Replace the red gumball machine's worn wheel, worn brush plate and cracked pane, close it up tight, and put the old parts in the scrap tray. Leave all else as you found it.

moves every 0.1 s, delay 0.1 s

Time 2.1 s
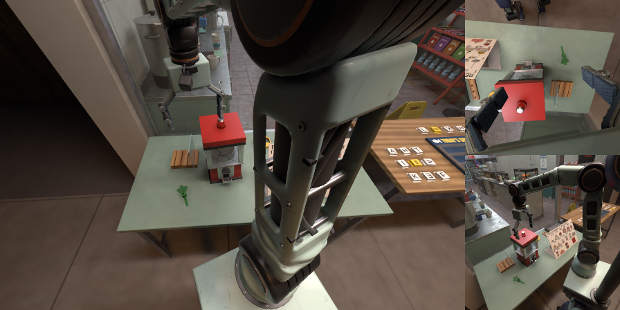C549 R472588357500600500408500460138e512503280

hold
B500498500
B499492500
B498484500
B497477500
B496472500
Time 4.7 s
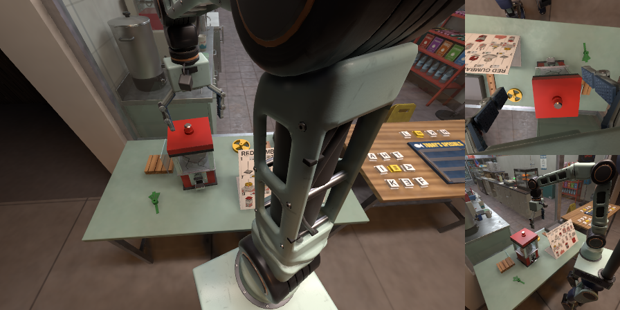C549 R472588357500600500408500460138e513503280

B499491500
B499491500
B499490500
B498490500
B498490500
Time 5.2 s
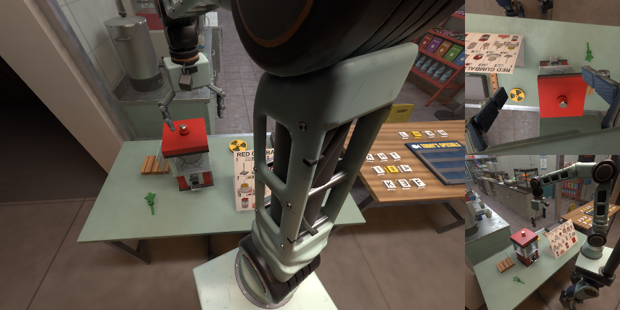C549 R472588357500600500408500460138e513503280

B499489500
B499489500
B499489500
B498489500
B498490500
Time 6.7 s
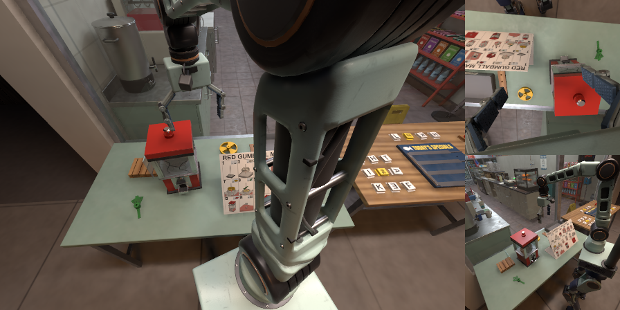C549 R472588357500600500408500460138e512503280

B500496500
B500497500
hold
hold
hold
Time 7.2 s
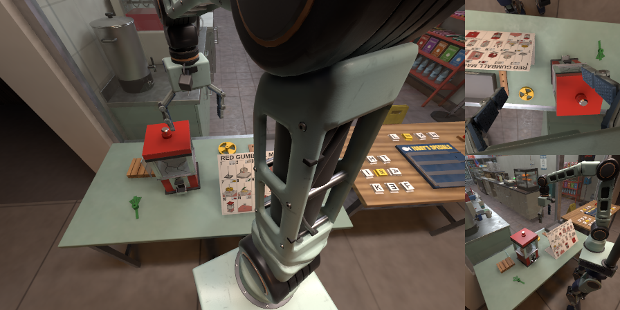C549 R472588357500600500408500460138e512503280

hold
hold
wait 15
R489507509500517500460
R477513517500535500460
R468518523500545500460
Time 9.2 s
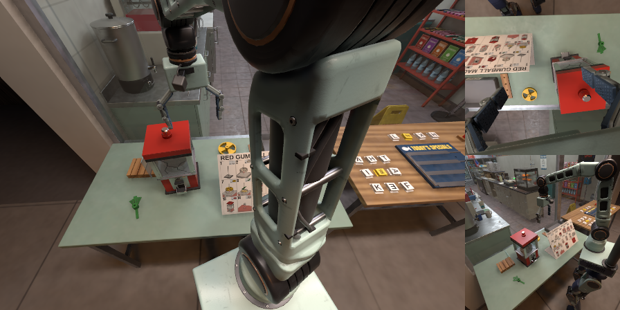C549 R467591361500600500401500484133e508504285

R467519524500550500460
R466519525500553500460
R466519526501554500460
R464519526501554501460
R463518525501554501465
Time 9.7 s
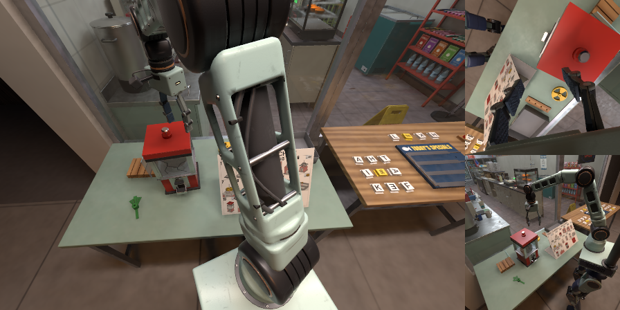C549 R449601374501600499432501573064e493512300

R463517525501554501500
R465517525501551500500
R470515522501545500500
R476512517501535501500
R487506509501520501500
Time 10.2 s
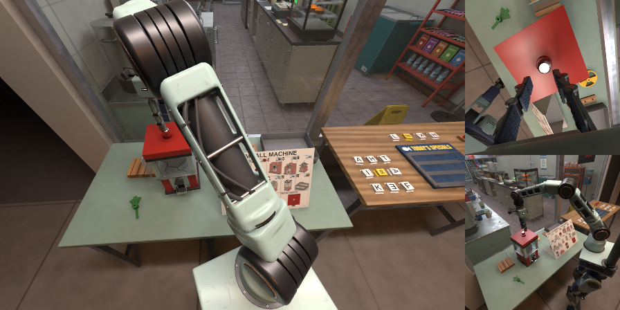C549 R432609386501600499513501599044e476526311

hold
hold
hold
R501512499
R502522498
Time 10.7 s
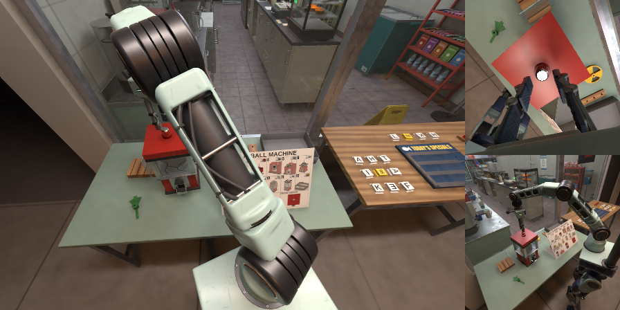C549 R431612386500600500519500598044e475527312

R502523498
R501517499
R500510500
hold
hold
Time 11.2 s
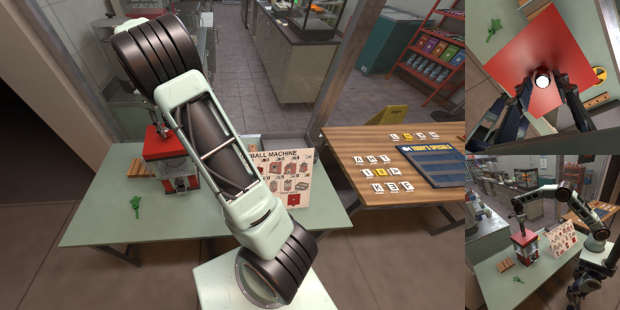C549 R432619386500600500518500598044e474528312

R500499500500500500460
R500499500500500500460
R500500500500500500460
R500500500500500500469
hold
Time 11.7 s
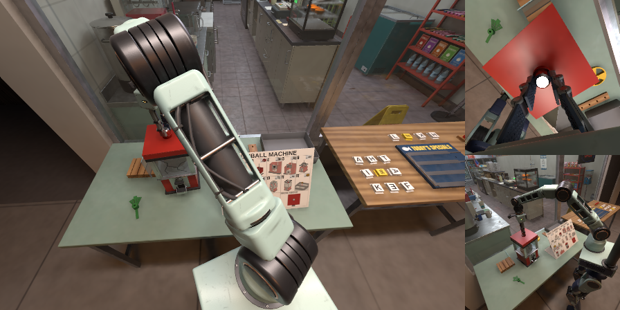C549 R432619386500600500518500598028e474528312

hold
hold
hold
R501500500500475500500
R501500500500450500500
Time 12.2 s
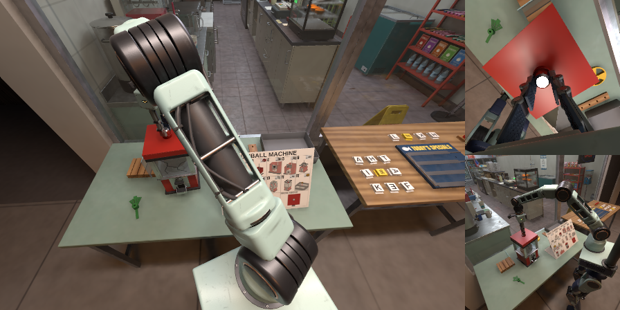C549 R432619386500600500505500600028e475528313

R500500499500440500500
R500500499500441500500
R500500499500440500500
R500500499500440500500
R500500499500440500500
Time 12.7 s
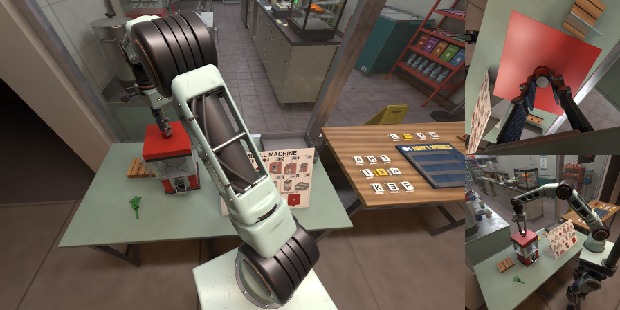C549 R431619386500600501413500548028e480527316

R501500499499439500500
R501500498499440500500
R501500498499440500500
R501501498500440500500
R502501498500440500500
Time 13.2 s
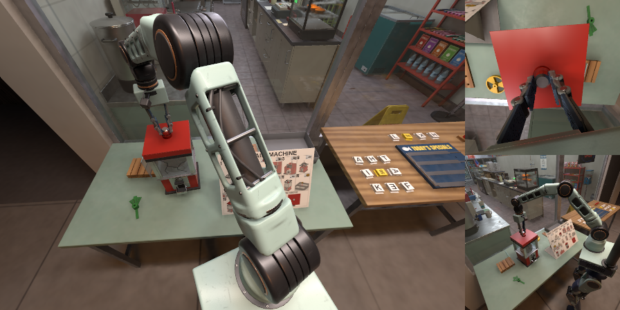C549 R430619386500600501418500442028e486527320

R502501498499439499500
R502501499499441499500
R502501499500440499500
R502501499500441500500
R502500499500441500500
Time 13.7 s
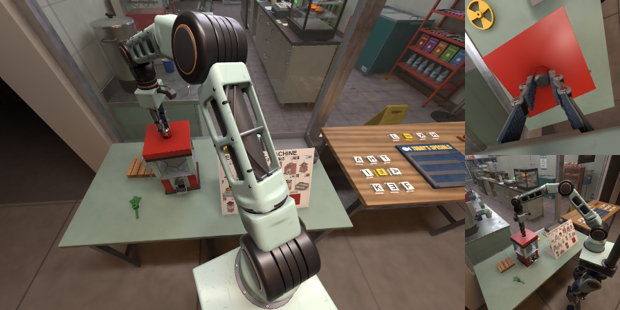C549 R430619385500600500518500402028e491528325

R502500500500440499500
R502500500500440499500
R502500500500441500500
R502500500500440500500
R502500500500441500500
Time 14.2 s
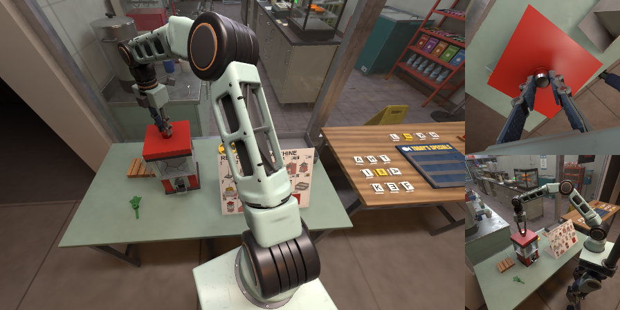C549 R431619385500600500597500474028e496531329

R502500500500441500500
R501500500500444499500
R501500501500465499500
R501500501500487499500
hold
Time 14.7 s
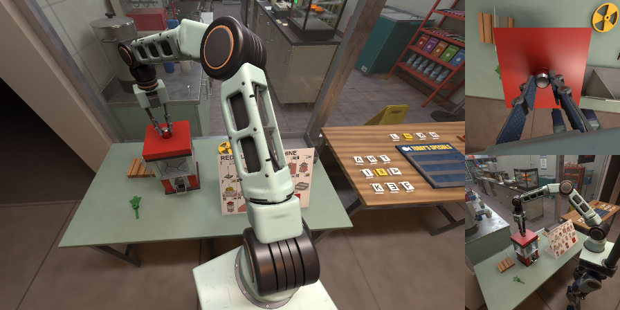C549 R432619385500600500588500547028e500533333

R501500500500500500500
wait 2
R501500500500502500514
R501500500500508500508
R500500500500527500500
R498500500500547500500
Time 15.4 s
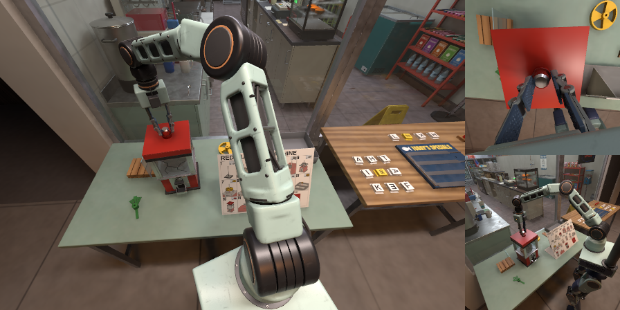C549 R432619385500600500595500530036e499532332

R499500500500558500500
R500500500500560500500
R500500500500558500500e493496493
R500500499500558500500
R501500500500558500500
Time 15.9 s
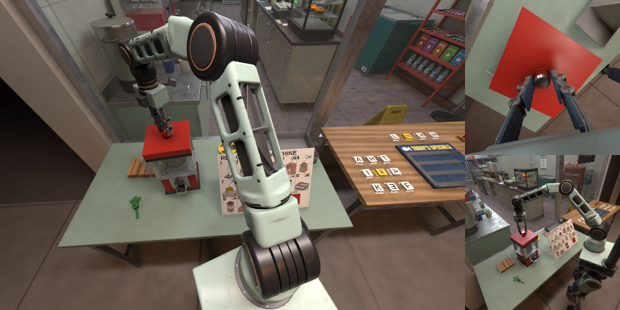C549 R431619385500600500571500429036e494530327

R500499500500560500500
R499500500500559500500
R500500500500559500500
R500500500500558500500
R500500500500559500500
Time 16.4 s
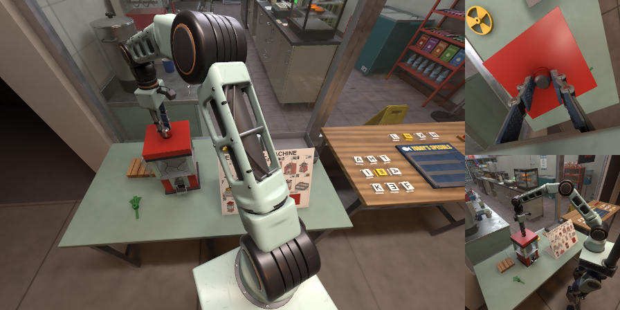C549 R430619386500600500469500405036e489528323

R500500500500560500500
R500500500500559500500
R500500500500559500500
R500500500500559500500
R500500500500559500500
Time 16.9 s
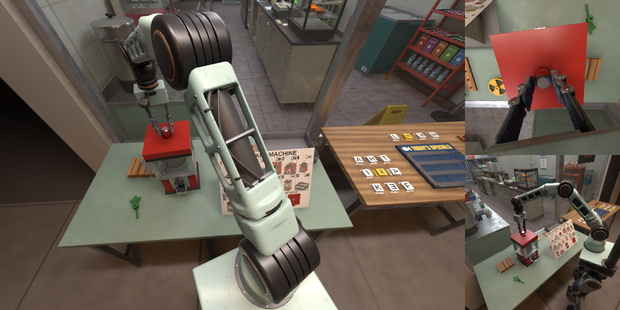C549 R431619386500600500401500486036e483527318

R500500500500559500500
R500500500500558500500
R500500500500559500500
R501500500500559500500
R501500500500558500500
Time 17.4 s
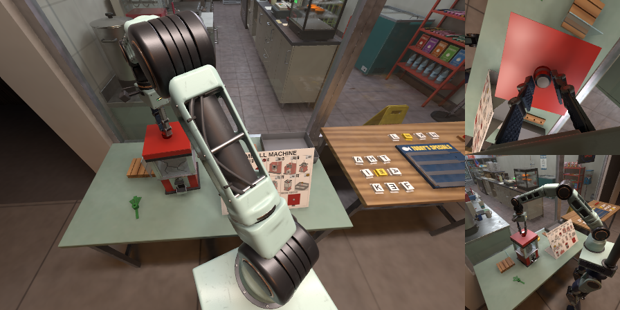C549 R431619386500600500443500582036e478527314

R501501499500559500500
R500501499500554500464
R500500500500537499500
R500500501500512499500
R500500500500479500500
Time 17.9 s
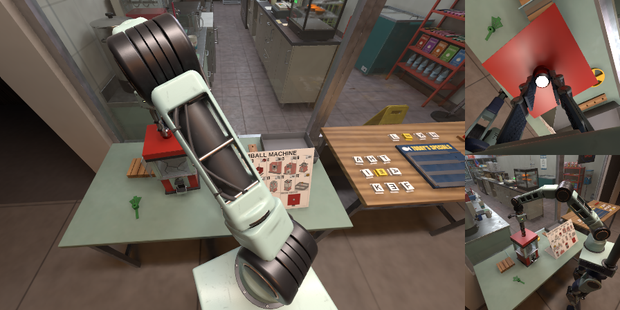C549 R432619386501600500516500599029e474528312

R499500500500453500500
R499500500500442500500
R500500499500440500500
R500500499500440500500
R500499498499440500500
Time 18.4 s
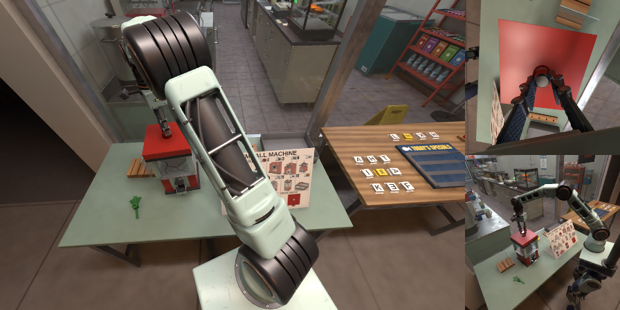C549 R431619387500600501426500567028e479527315

R500499498499439500500
R501499498499441500500
R501499497499441500500
R502500497499440500500
R502499497499440499500
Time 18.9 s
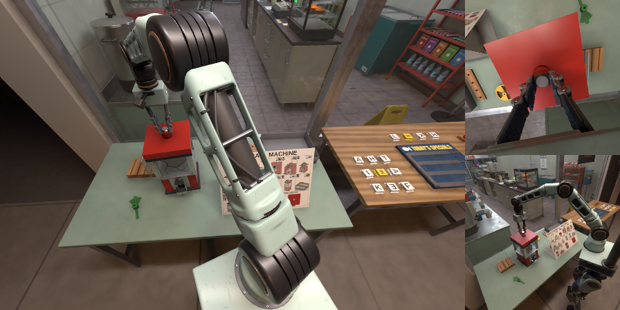C549 R430619386500600501404500472028e483527318

R503499497499440499500
R503499497499440499500e513502510
R503499497499440499500
R504499498500442499500
R503499498500440499500
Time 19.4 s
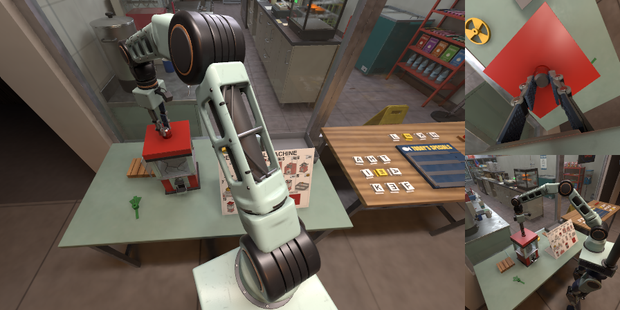C549 R430619385499600500496500400028e491528324

R503499499500441499500
R503500500500441499500
R503499500500440499500
R503499501500439499500
R503499501500441499500
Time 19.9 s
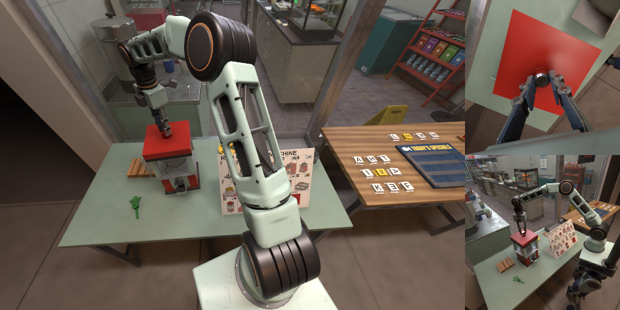C549 R431619385500600500589500454028e495530329

R502499501500441500500
R502499501500441500500
R501499501500444500500
R501499501500466500500
R500499501500488500500
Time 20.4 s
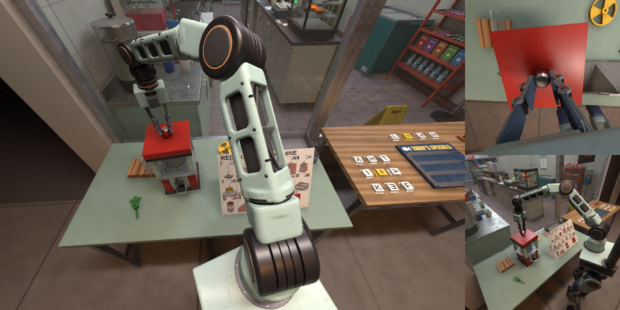C549 R432619385500600500590500544028e499533332

hold
hold
R500500501500502500514
R500500501500508500508
R500500501500528500500
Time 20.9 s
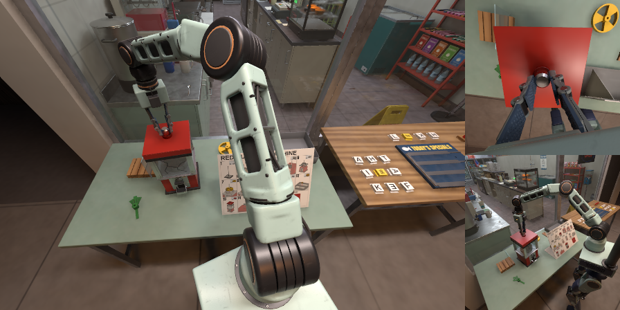C549 R432619385500600500590500543036e499533333

R500500499500548500500
R500500499500557500500
R500500500500559500500
R500500501500559500500e492496493
R500500500500560500500
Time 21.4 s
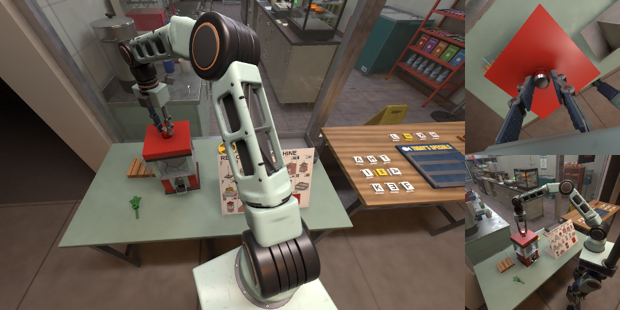C549 R431619385500600500590500456036e496530329

R501500500500559500500
R500499499500558500500
R500500500500559500500
R500500500500559500500
R500500500500559500500
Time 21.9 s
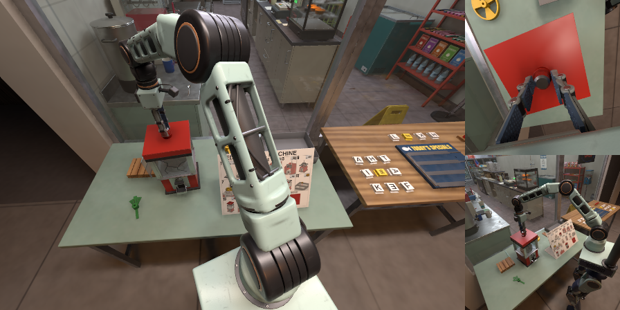C549 R431619385500600500488500401036e490528323

R500500499500558500500
R500500500500559500500
R500500500500559500500
R500500501500558500500
R500500501500558500500
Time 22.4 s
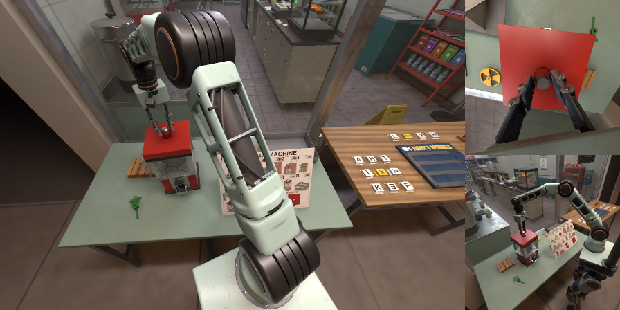C549 R431619386500600500406500465036e484527319

R500500500500559500500
R500500500500560500500
R500500500500559500500
R500500500500559500500
R500500500500558500500
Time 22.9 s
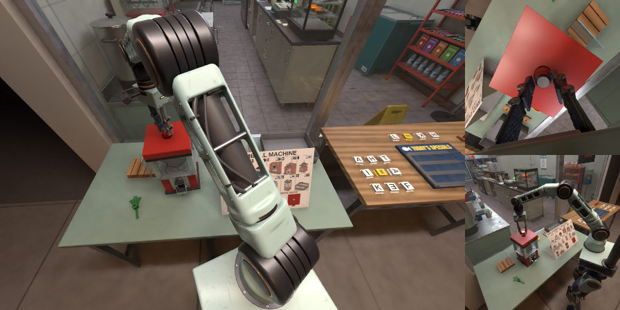C549 R431619386500600500427500569036e479527315

R501500500500558500500
R501500500500560500500
R500500500500556500464
R499500500500536500500
R500500500500511500500
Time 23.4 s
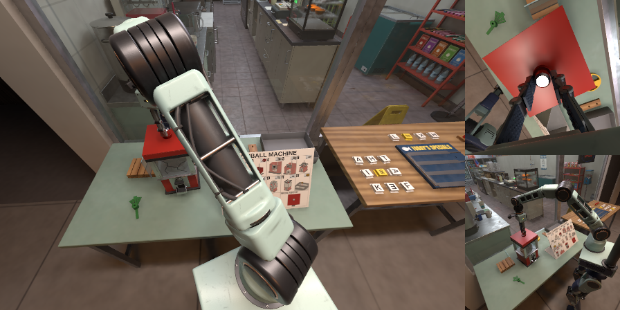C549 R432619386500600500515500599029e474528312

R500500500500479500500
R500500500500454500500
R500500499500442500500
R500501499500440500500
R500501499500439500500
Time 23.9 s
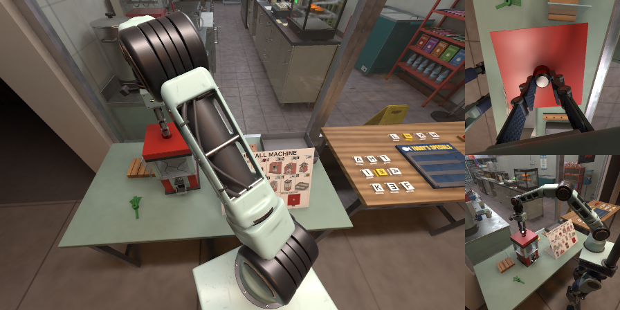C549 R432619386500600500442500582029e478527314

R500501498500439500500
R500501498500441500500
R501501498499441500500
R501501498499439500500
R501501498499440500500
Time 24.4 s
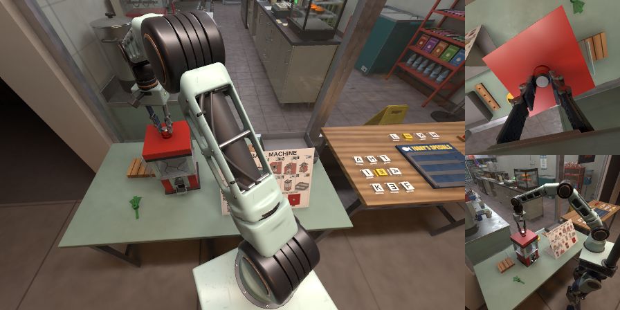C549 R431619387500600501401500483029e483527318

R501501498499440499500e513502511
R502501498499440499500
R502501498499439499500
R502501498499440499500
R503501499499440499500
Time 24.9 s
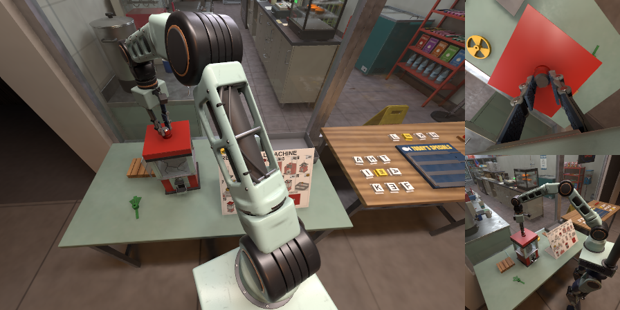C549 R430619386499600500473500404029e489528323

R503501499500440499500
R503501499500440499500
R503501500500440499500
R503501500500440499500
R502501501500441499500
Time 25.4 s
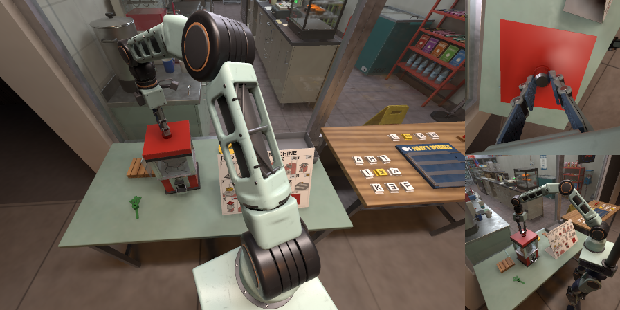C549 R430618385500600500576500435029e494530328

R502501501500441499500
R502501501500441500500
R502501501500440500500
R501501501500444499500
R501501501500465500500
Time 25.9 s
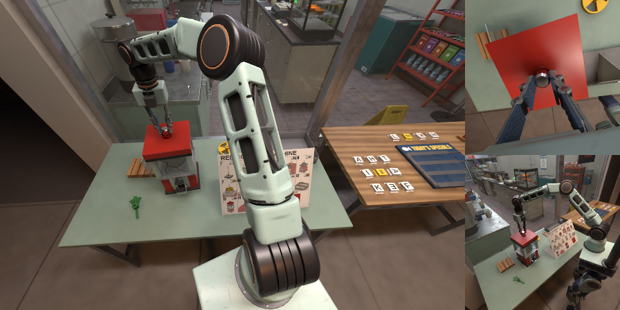C549 R431618385500600500592500538029e499533332

hold
hold
hold
R501501501500502500514
R501501501500508500507
R500500501500528500500
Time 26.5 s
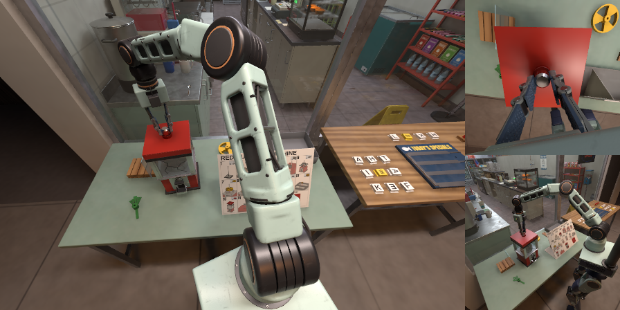C549 R432619385500600500589500545034e500533333

R499499499500547500500
R499499499500556500500
R500500500500558500500
R500500500500560500500
R500500499500558500500
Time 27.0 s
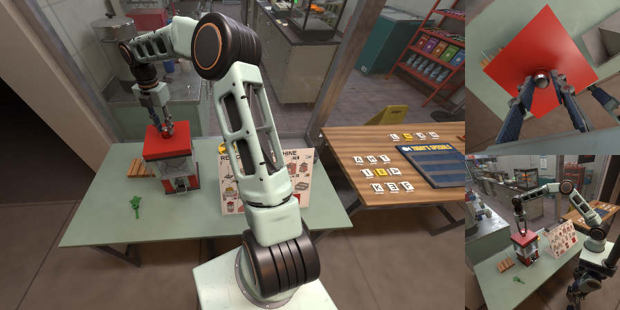C549 R431619385500600500590500456036e495530328

R500500500500559500500
R500500500500559500500
R499500500500558500500
R499500500500559500500e492499494
R500500500500558500500
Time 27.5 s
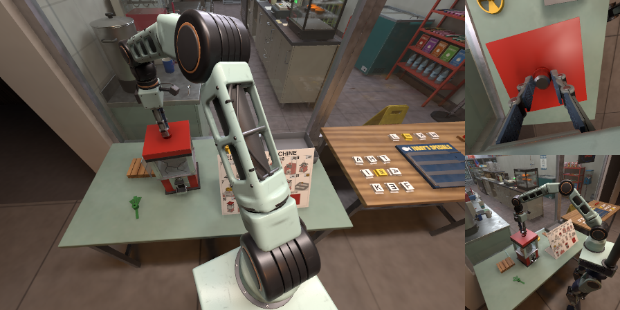C549 R430619385500600500501500400036e490528323

R501500500500559500500
R500500500500559500500
R500500500500559500500
R500500500500558500500
R500500500500560500500
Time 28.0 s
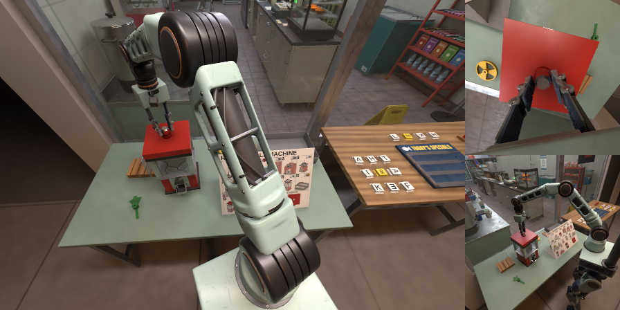C549 R431618386500600500411500455036e485527319

R500500500500559500500
R500500500500558500500
R500500500500558500500
R500500500500559500500
R500500500500559500500
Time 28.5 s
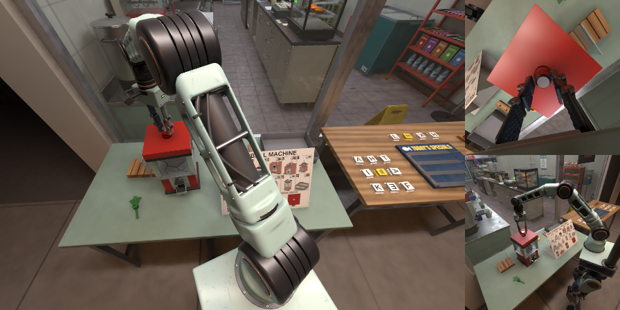C549 R431618386500600500420500560036e479527315

R500500500500559500500
R500500500500559500500
R500500500500555500464
R500500500501537500500
R500500500501512500500
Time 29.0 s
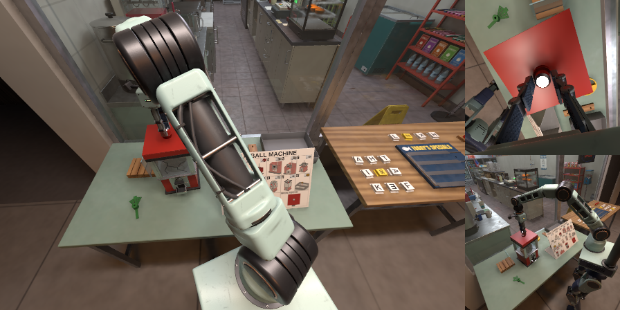C549 R432618386500600500512500599030e474528312

R500500499500479500500
R500500500500453500500
R500500500500441500500
R500500499500439500500
R500500499500439500500
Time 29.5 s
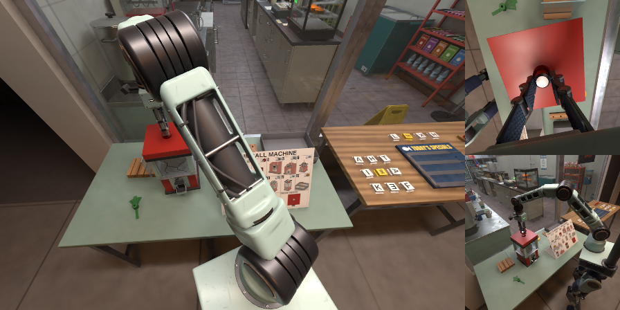C549 R432618386500600501451499587028e478527314

R500500499500441500500
R500500499500441500500
R500500498500440499500
R500500498500440499500
R501500498499441500500
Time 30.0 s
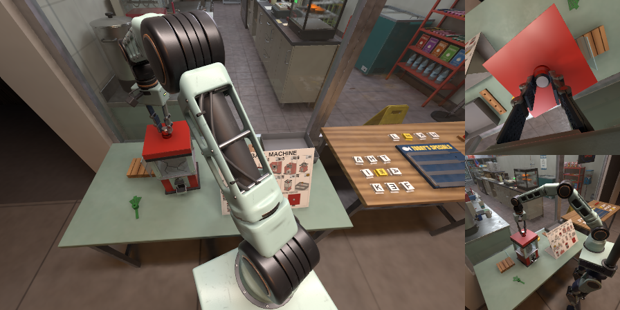C549 R431618387500600501400500493028e483527318

R501500498499441499500
R502500498499441499500
R502500498499439499500
R502500498499440499500
R503500499499440499500
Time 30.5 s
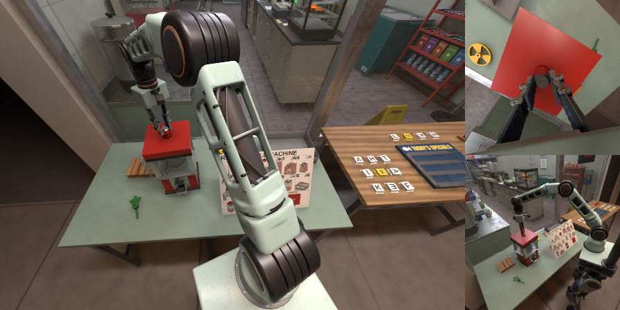C549 R430618386499600500463500407028e489527322

R503499499500440499500
R503499499500440499500e513504511
R503499500500441499500
R503499500500440500500
R503499500500441500500
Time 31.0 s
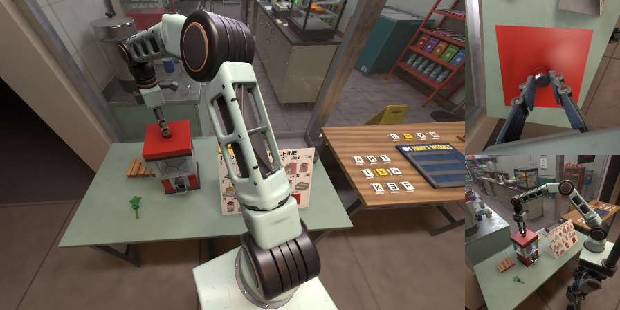C549 R430618385500600500568500427028e495530328

R503499501500441499500
R502500501500440500500
R502500502500440500500
R502500502500444499500
R502500502500465500500
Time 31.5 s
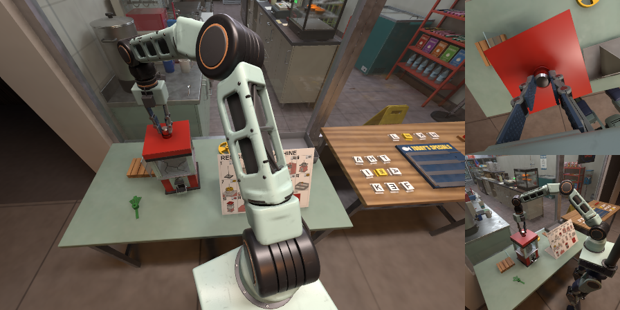C549 R431618385500600500596500529028e500533333

R501500501500489500500
hold
hold
R501500501500502500514
R501500501500508500507
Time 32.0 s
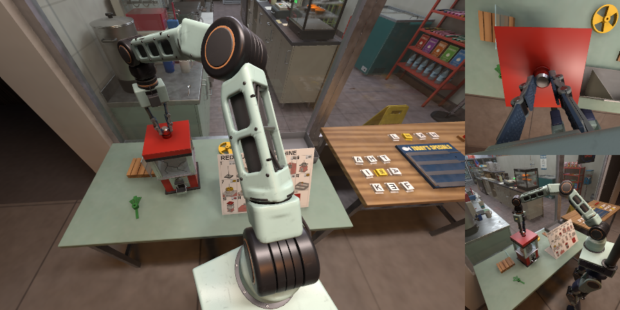C549 R432618385500600500588500547029e500533333

R501500501500528500500
R500500499500548500500
R499499499500556500500
R500500500500559500500
R500500500500560500500
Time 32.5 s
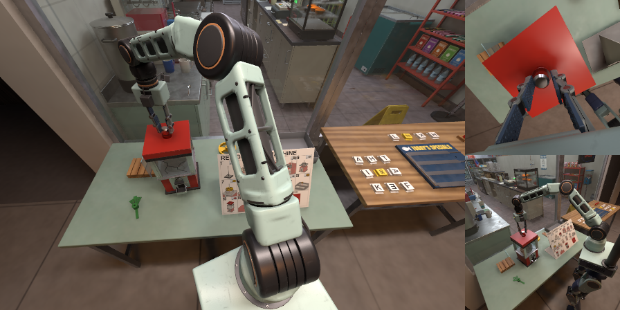C549 R431618385500600500594500466036e496530329

R500500500500558500500
R500500500500558500500
R500500500500558500500
R500500499500560500500
R499500499500559500500
